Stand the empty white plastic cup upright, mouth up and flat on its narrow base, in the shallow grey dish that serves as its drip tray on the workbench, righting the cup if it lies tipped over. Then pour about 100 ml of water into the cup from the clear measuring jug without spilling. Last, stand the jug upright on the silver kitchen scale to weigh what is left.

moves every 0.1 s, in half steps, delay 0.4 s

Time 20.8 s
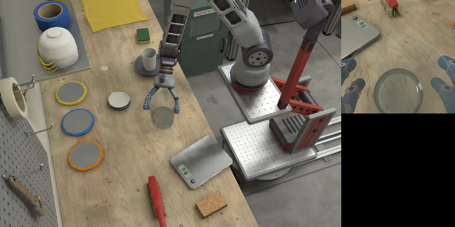C554 R486803472487564424401500517119t519431646i518566647m482560647r482438649e524673519

hold
hold
hold
hold
Rt500527505i500459505m500455497r500533503
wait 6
R499484506
R500468514500504498500i500458505m500454497r500532503
R501452535500508500500
R501446557500514500500
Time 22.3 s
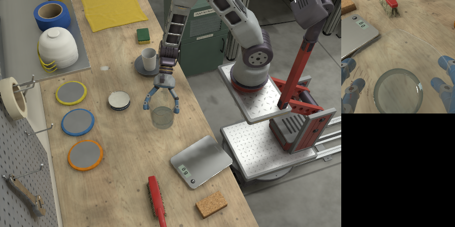C554 R486803473487564424401500517120t518431646i518567647m482560647r482438649e524673519

R501446581500520500500t500525505m500452496r500534503
R501452593500524500500m500454497
R502460604500528500500
R501466608502528498500
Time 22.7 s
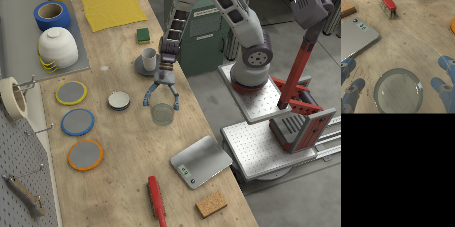C554 R486798475485564424402500519116t518432647i518565648m482559647r482437649e529669521

R501470608507528497500
R500472601511528494500
R502476587520526489500
R503484571527522484500
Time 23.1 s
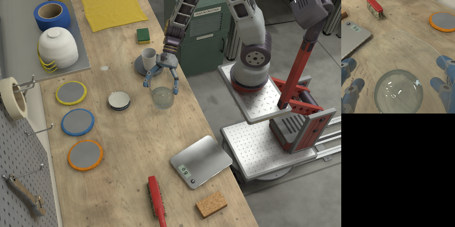C554 R485788493473563427406500534117t518431646i518565648m482559648r482437649e542663529

R503490557529522480500t500525505m500453496r500533503
R502494551527524480500
R504496541523528483500
R503500535519532485500
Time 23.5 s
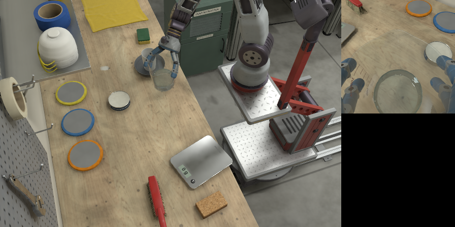C554 R485783514463569438414501552117t518431646i518565648m482559648r482437649e553659532

R504502527515534484500
R502502525513536484500
R504502523512536486500
R502502523512536486500
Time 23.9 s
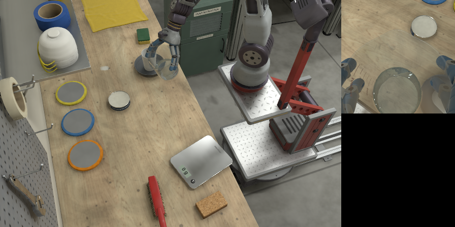C554 R486782525464583458424501565117t518431646i518564648m482559648r482437649e562656528

R502504523510536485500
R501504522508536485500t500524505m500452496
R502506523506536485500
R502506525506534485500
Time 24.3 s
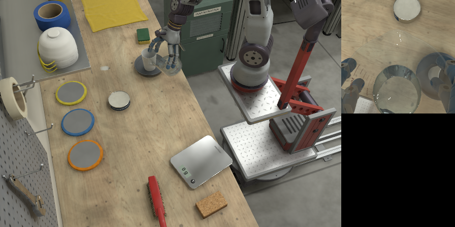C554 R487783531465590474442501582117t518431646i518564648m482559648r482436649e566655525

R502508525505534483500
R502508523505536483500
R502508523503538482500
R502506523503538482500
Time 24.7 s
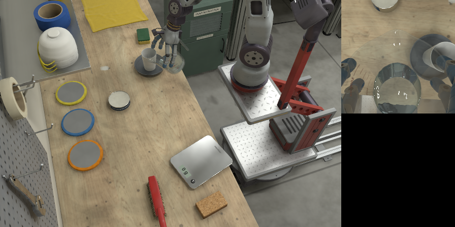C554 R487785535469594488464500593117t518431646i518564648m482559648r482436649e566655524

R500508524501538482500
R502510523501538484500
R504510525498536486500
R504510525498534488500
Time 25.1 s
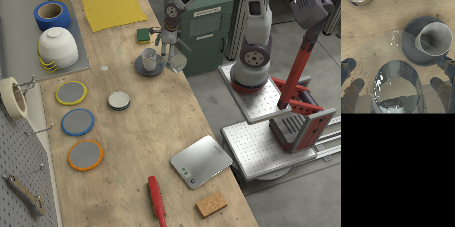C554 R488787540478597497488500599117t518431646i518564648m482559648r482436649e563656524

R502512529498530489500t500523505m500451496r500532503
R504512527499526492500
R504512525499518494500
R505508519499512496500
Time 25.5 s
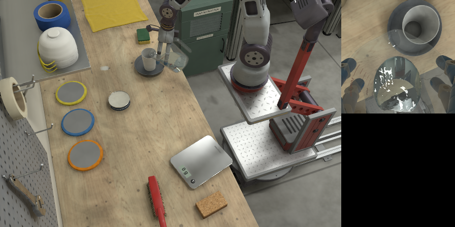C554 R488789545488599501514500599117t518431646i518564648m482559648r482436649e557657526

R502504512
hold
R500498500
hold
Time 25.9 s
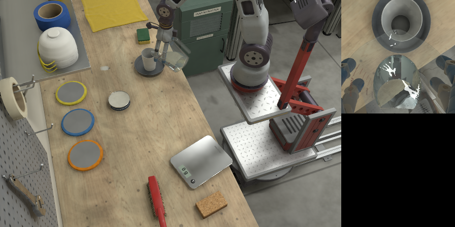C554 R489792551493600502532500595117t518431646i518564648m482558648r482436649e553659529

hold
hold
hold
hold
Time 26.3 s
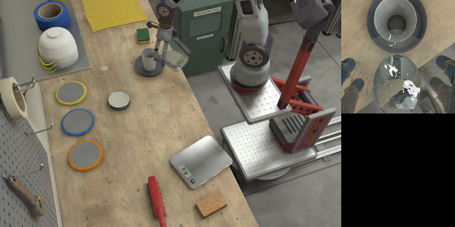C554 R489793552494600502534500594117t518431646i518564648m482558648r482436649e552659530

hold
hold
hold
hold
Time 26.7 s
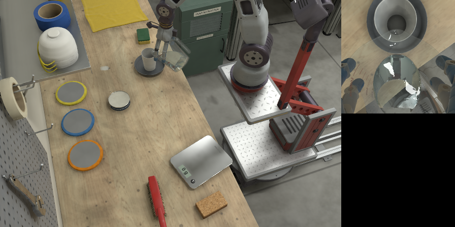C554 R489793552494600502534500594117t518431646i518564648m482558648r482436649e552659530

R496492501497500491500
R492488501495498483500
R489486502493498481500
R491488503495500481500
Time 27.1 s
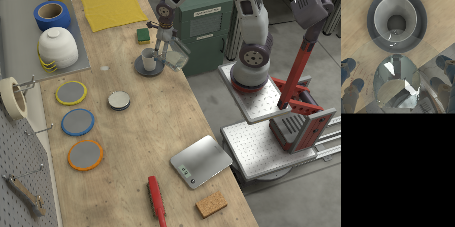C554 R489793552494600502534500594117t518431646i518564648m482558648r482436649e552659530

R491488503495500483500
R492490501495500483500
R493490503494500485500
R493490503494500487500
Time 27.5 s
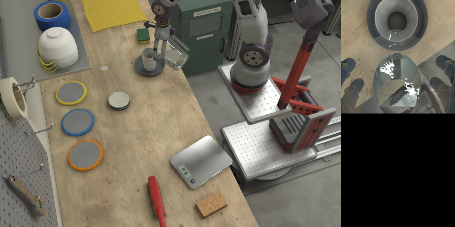C554 R488792552502600499533500594117t518430646i518564648m482558648r482436649e549660531

R493492503494500487500
R496492501496500489500
R496494501498500489500
R496494499497500491500
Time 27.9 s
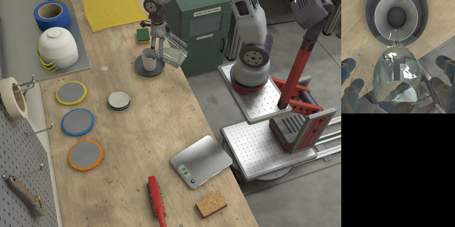C554 R487790553512599496533500594117t518430646i518564648m482558648r482436649e544663532

R496496501497500493500
R498496500
R500496500499500496500
hold
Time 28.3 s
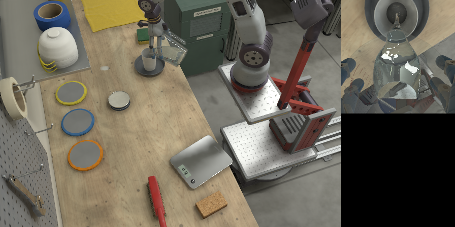C554 R486789553519598493533500594117t518430646i518564648m482558648r482436649e541664533

hold
hold
Ri500460504m500451495r500531503
hold
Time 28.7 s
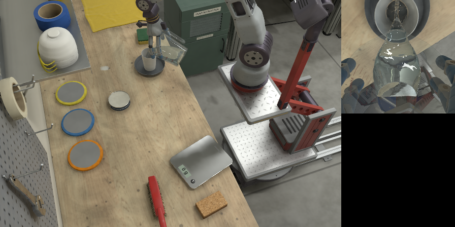C554 R486788553522597492533500594117t518430646i518564648m482558648r482436649e539665534

hold
hold
hold
hold
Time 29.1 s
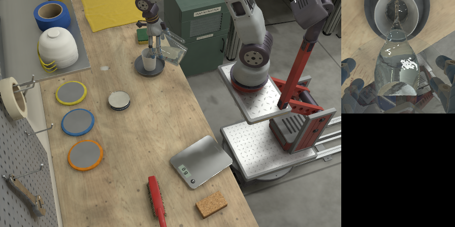C554 R486788553523597492533500594117t518430646i518564648m482558648r482436649e539665534

hold
hold
hold
hold
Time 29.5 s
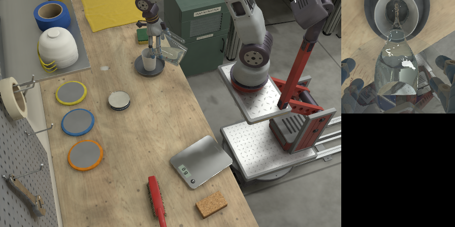C554 R486788553523597492533500594117t518430646i518563648m482558648r482435649e539665534

hold
hold
hold
hold
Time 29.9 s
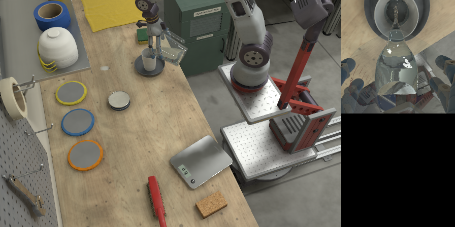C554 R486788553523597492533500594117t518430646i518563648m482558648r482435649e539665534

hold
hold
hold
hold
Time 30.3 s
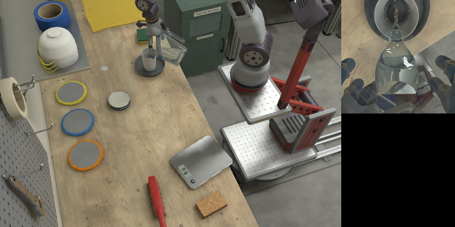C554 R486788553523597492533500594117t518430646i518563648m482558648r482435649e539665534

hold
R500500500500500500500
R502502498501500506500
R506504499504500513500
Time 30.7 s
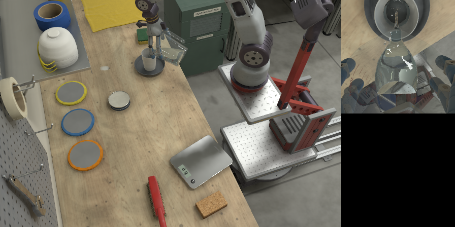C554 R486788553523597492533500594117t518430646i518563648m482558648r482435649e539665534

R512508498507500521500
R513510496510500526500
R513506494508500524500
R509500495507500517500
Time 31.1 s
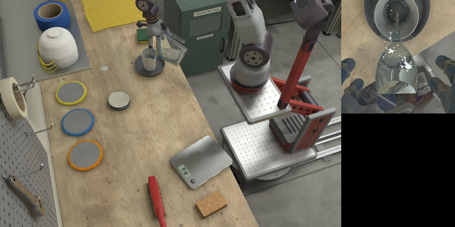C554 R486789553521597493533500594117t518430646i518563648m482558648r482435649e540665534

R504498499
R500498498501500504500
R500498500
hold
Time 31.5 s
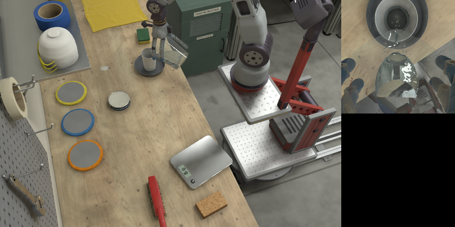C554 R488791552505600498533500594117t518430646i518563648m482558648r482435649e547661531

hold
hold
hold
hold
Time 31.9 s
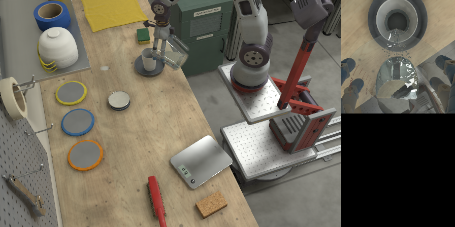C554 R488791552500600500533500594117t518430646i518563648m482558648r482435649e550660530

hold
hold
hold
hold
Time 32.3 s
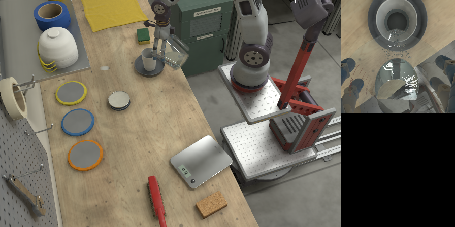C554 R488791552500600500533500594117t518430646i518563648m482558648r482435649e550660530

hold
hold
hold
R498492486500496500500t500523505r500530503
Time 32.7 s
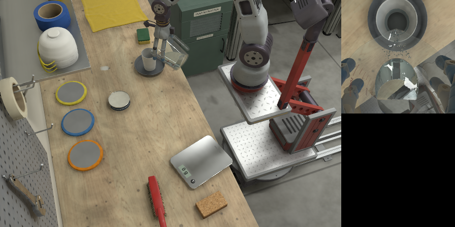C554 R488791552500600500533500594117t518430646i518563648m482558648r482435649e550660530

R494484471500490500500
R493476456500482502500
R491474452501474506500
R494472448500468510500
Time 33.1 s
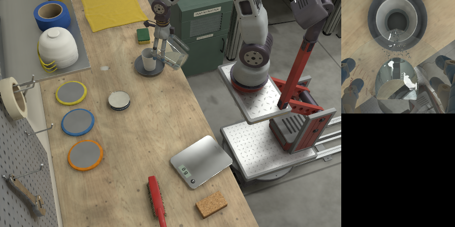C554 R488791552500600500533500594117t518430646i518563648m482558648r482435649e550660530

R494476450500466514500
R495478453499464516500
R495480457499464518500
R494482459499464518500
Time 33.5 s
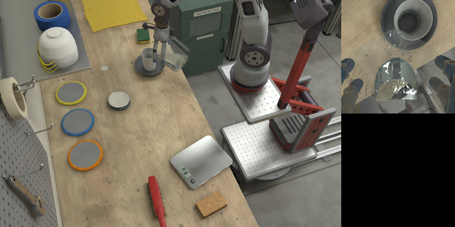C554 R487787545497600501522500598117t518429646i518562649m482557649r482435649e554658526

R494484461497466518500
R494486459497466518500
R496486459495466519500
R496488459493464519500
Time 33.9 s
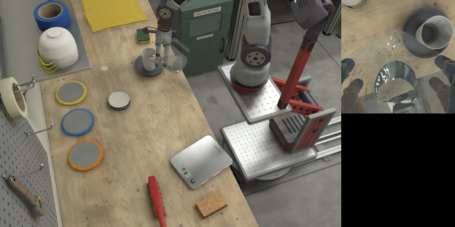C554 R485783535486599499497500600117t518429646i518562649m482557649r482435649e562656522

R496488459493464519500
R496490459491466517500
R498490459491466517500
R496492461489466517500
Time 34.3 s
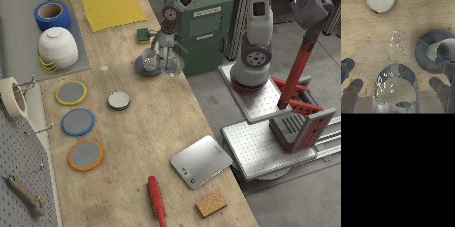C554 R484780527474596493474500596117t518429646i518562649m482557649r482435649e568654520

R496492461489464517500
R496494461489464517500
R496494459487466516500
R497496457485466516500
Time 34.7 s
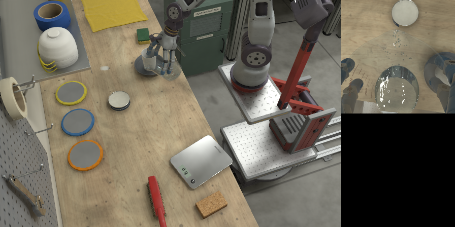C554 R483778518465592480452500587117t518429646i518562649m482557649r482435649e571654520

R497496453483466516500
R498498447481468515500
R499500439479470517500
R503504430475472516500
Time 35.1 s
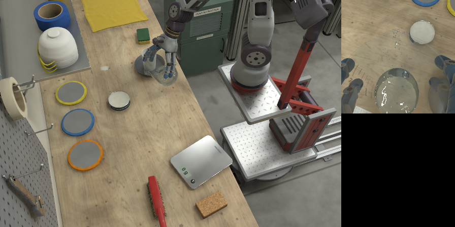C554 R482777509461585465432499573117t518429646i518562649m482557649r482435649e570654520

R507508420473474516500
R512510411475474514500
R518512400480472511500
R529514395487470506500
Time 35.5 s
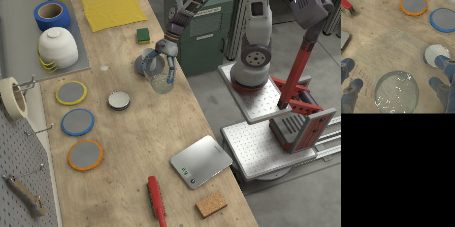C554 R482776498462575446418499557117t518429646i518562649m482557649r482435649e564655521

R537516396494470501500
R546516400498470500500
R552516403500470500500
R557516406500470500500
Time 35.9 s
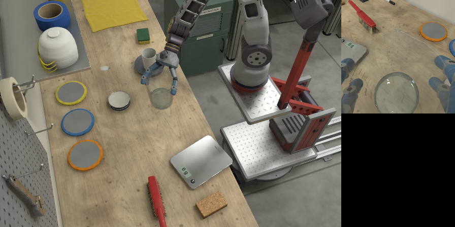C554 R484778480467561428409498541117t518429646i518562649m482557649r482434649e553658520

R559516410500470500500
R562516413500472498500
R564518413500472498500
R570518414500470500500
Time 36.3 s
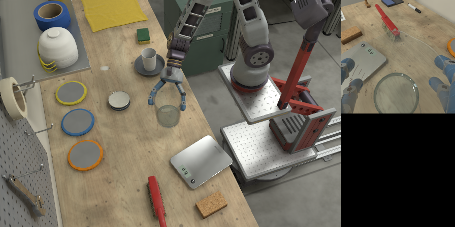C554 R493781459482559421402498522117t518429646i518562649m482557649r482434649e547660513

R570520418500470500500
R571520424502472500500
R566522431502476500500
R555522444500480500500
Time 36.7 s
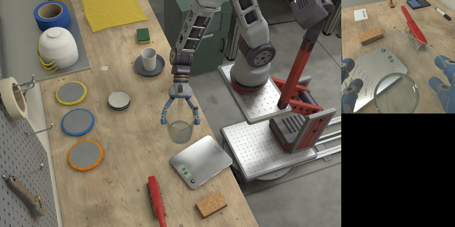C554 R506785441497559420400499502117t518429646i518562649m482557649r482434649e545662504

R543520458500484500500
R528516474500490500500
R516512486500494500500
R505508495
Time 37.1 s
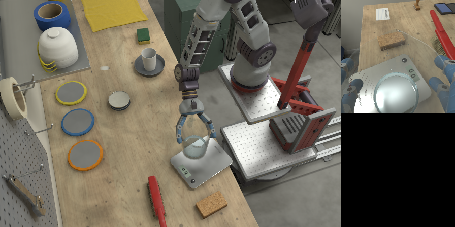C554 R520789426512560421401498483117t518429646i518562649m482557649r482434649e544664493

hold
hold
hold
R499508504
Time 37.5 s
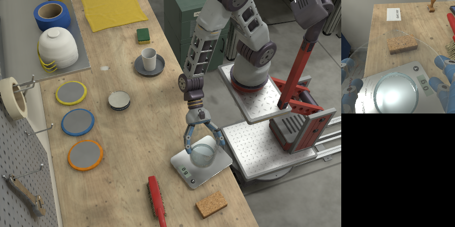C554 R527793419519560422403498475117t518429646i518562649m482557649r482434649e542667487

R499516504498500502500
R497520504
R500514502
R500508502
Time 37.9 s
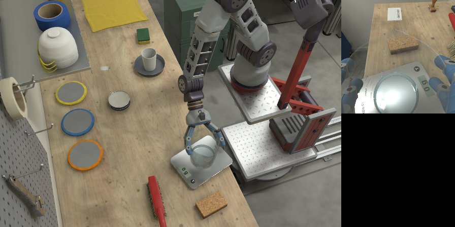C554 R527794419519560422403498475117t518429646i518562649m482557649r482434649e542667487

Ri500463503
hold
hold
R500500500t500512503i500481503m500475500r500516503
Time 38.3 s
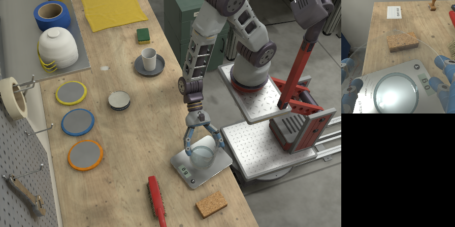C554 R526797420519559422403497475117t518429646i518562649m482557649r482434649e538670485

Rt500499500i500500501m500500501r500500501
Rm500501500r500500501
Ri500500501r500500501
Rt500501501m500499500
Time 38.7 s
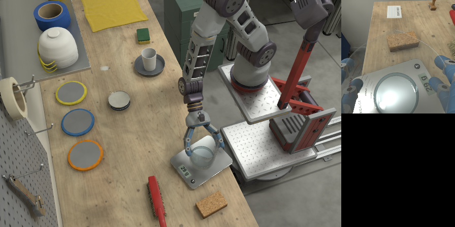C554 R526797420519559422403497475117t518429646i518562649m482557649r482434649e538670485

Ri500497501m500500501r500501500
Rt500498501i500501501m500505501r500497499
Rt500496500i500508498m500516498r500490495
Rt500493498i500514494m500518495r500483491
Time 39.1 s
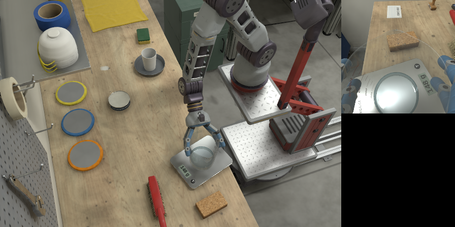C554 R526798420519559422403497475126t518425644i518567648m482560648r482431648e538670485

Rt500492495i500518490m500516492r500484490
Rt500492493i500513491m500511493
Rt500495495i500505496r500496497
Rt500501499i500499500r500500501
